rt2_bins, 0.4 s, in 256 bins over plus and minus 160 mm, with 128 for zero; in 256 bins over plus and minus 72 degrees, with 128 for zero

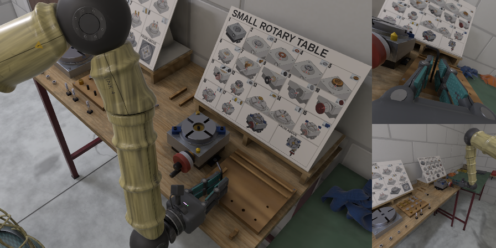R 617 -683 914, 99 -9 -7, -8 -99 8, 16. Base. Camera 181 -946 1650, 53 45 -71, 65 -76 0

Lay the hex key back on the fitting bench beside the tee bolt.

0 128 127 128 128 128 128 255 128 128 128
